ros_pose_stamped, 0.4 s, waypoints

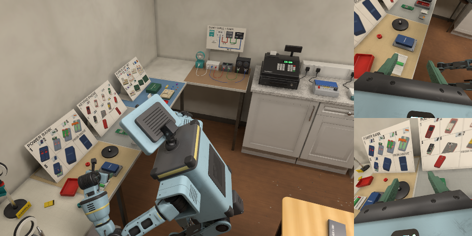R 530 -372 1033, 94 9 -33, 8 -100 -5, 76. L 503 102 1028, 4 -78 -63, -99 3 -10, 76. Camera -39 993 2084, 12 -81 -58, -99 -14 -1
right_pose: {position: {x: 0.5296, y: -0.3715, z: 1.0335}, orientation: {x: -0.816, y: -0.017, z: -0.577, w: 0.044}}
right_gripper: {position: 0.0760}
left_pose: {position: {x: 0.5029, y: 0.1023, z: 1.0281}, orientation: {x: 0.612, y: -0.662, z: 0.333, w: 0.277}}
left_gripper: {position: 0.0760}

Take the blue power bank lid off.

right_pose: {position: {x: 0.5466, y: -0.2246, z: 0.9943}, orientation: {x: -0.924, y: 0.037, z: -0.379, w: 0.013}}
left_pose: {position: {x: 0.5689, y: 0.1118, z: 0.9789}, orientation: {x: 0.620, y: -0.744, z: 0.167, w: 0.184}}
